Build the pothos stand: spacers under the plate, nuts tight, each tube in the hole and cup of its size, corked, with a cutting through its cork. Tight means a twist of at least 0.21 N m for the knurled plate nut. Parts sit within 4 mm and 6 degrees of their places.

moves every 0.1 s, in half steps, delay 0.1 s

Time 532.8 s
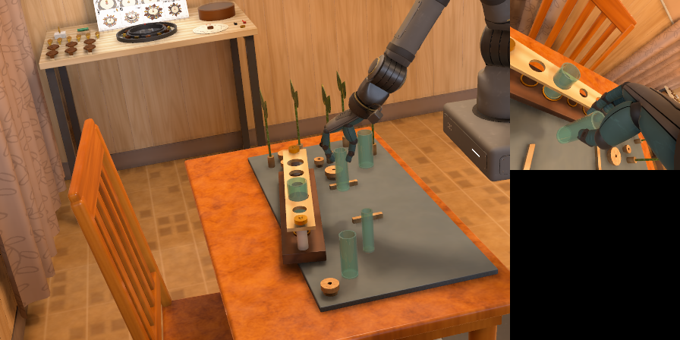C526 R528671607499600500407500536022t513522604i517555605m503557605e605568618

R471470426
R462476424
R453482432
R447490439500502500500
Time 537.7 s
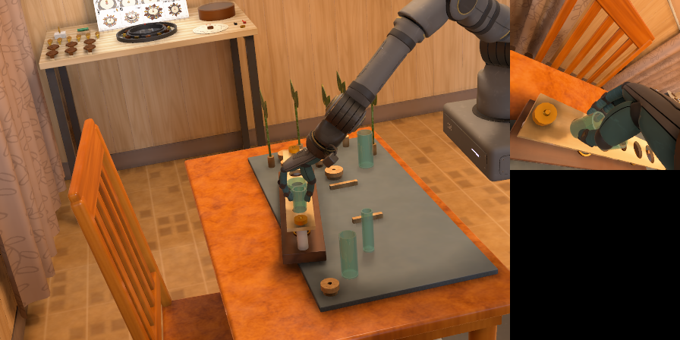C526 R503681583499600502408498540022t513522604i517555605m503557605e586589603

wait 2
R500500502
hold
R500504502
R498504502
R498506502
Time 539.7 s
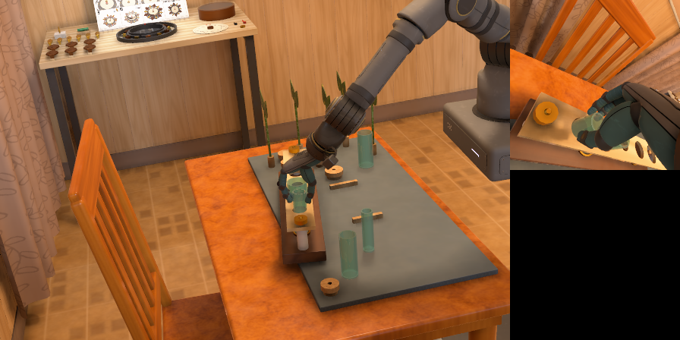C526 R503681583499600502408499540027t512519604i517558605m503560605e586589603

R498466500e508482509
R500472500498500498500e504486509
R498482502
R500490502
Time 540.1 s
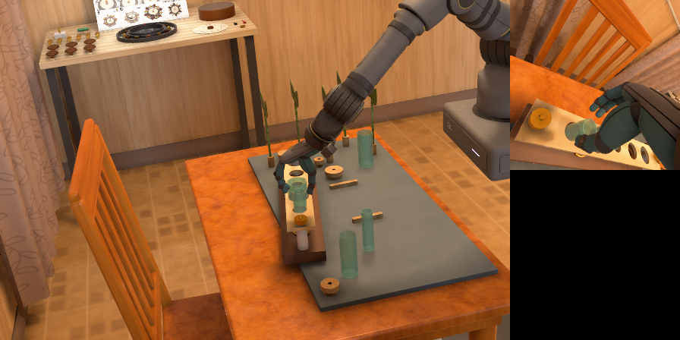C526 R503676583500600500408500540041t512513604i518566605m503567605e587586604

hold
hold
hold
R506500499500498500500
R518500496500496500500m500499500
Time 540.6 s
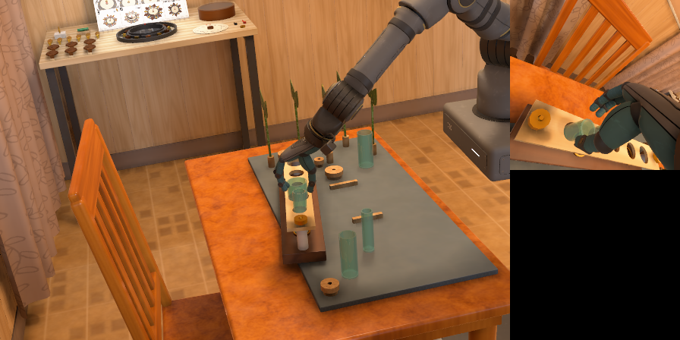C526 R503675583500600500408500540041t512513604i518567605m503567605e587586605

R537500490500492500500
R554500485500488500500i500499500
R571504479500482500500
R581506475500480500500t500501500
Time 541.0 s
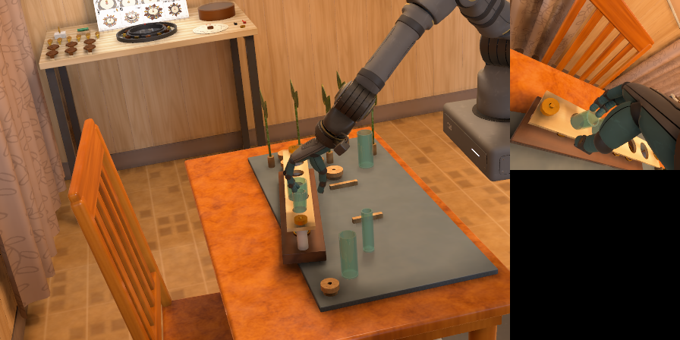C526 R510675581500600500406500535041t512512604i518566605m503566605e591583604

R587506474500478500500
R587504474500478498500
R579506476500480498500m500499500e546476497
R569512478500482498500
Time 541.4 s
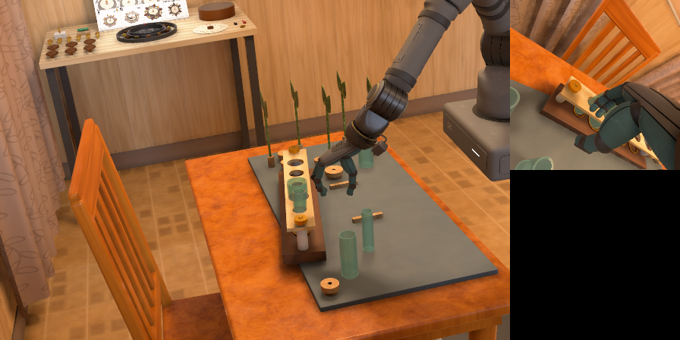C526 R524676576500600500402500522040t512513604i517566605m503566605e599578604

R557520478500488500500
R545524483500492500500
R533526489
R523524493
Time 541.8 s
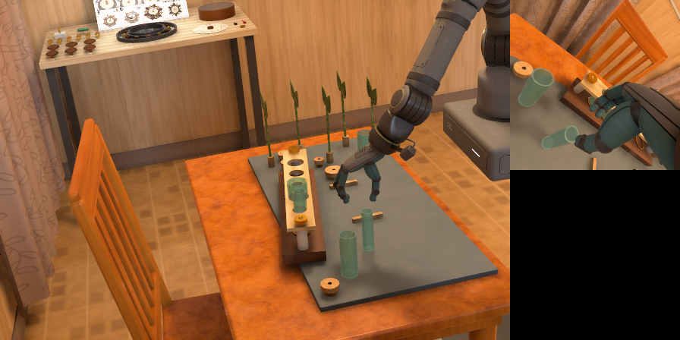C526 R534679572499600500401499515040t512513604i517566605m503565605e605576602

R516520497
R508514498
hold
hold
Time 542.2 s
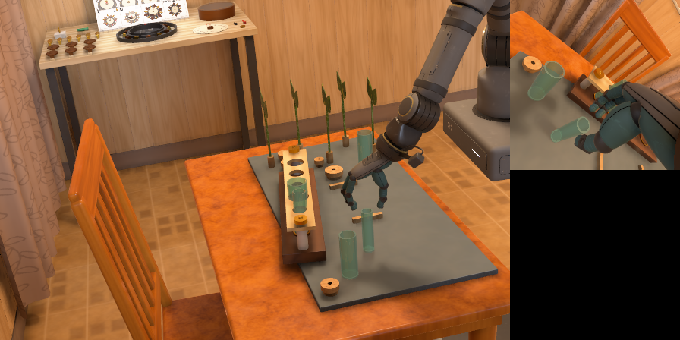C526 R537683571500600500401500515040t512513604i517566605m503565605e606577600

hold
R498502500
R498504500
R496510501i500499500
R496514503i501500500
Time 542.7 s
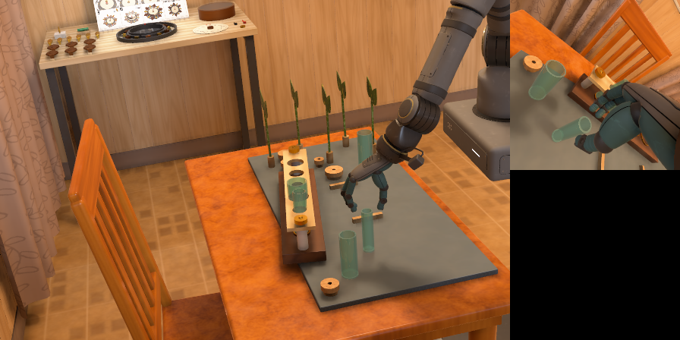C526 R537684571500600500401500515040t512513604i517566605m503565605e606578599

R496520503t501505500i500497500m500499500
R498524500t500502500i500498500m500498500
R498524500t500503500i500498500m500499500
R498522500t500506499i500495499m500497499
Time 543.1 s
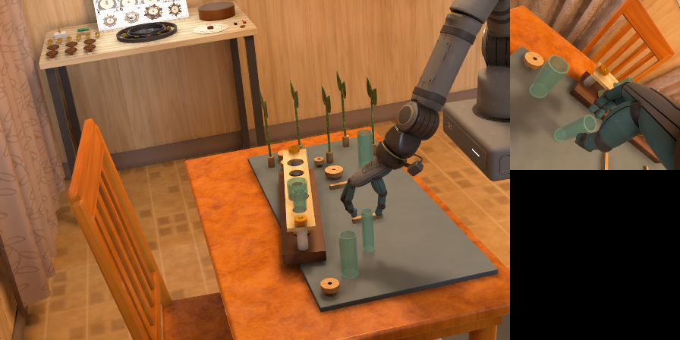C526 R536687571500600500401500515035t513516604i518564605m503564605e605580597

R498516500t500501500i500499500m500499500
R498510500t500499500
R498506500
hold
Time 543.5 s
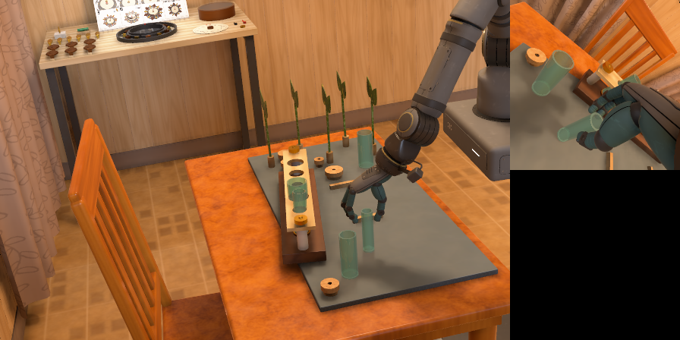C526 R536690571500600500401500515032t513517604i518562605m503563605e605582595

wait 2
Rt500502500i500497500m500498500
Rt500504500i500495500m500495500
Rt500504500
Rt500504500i500495500m500495500
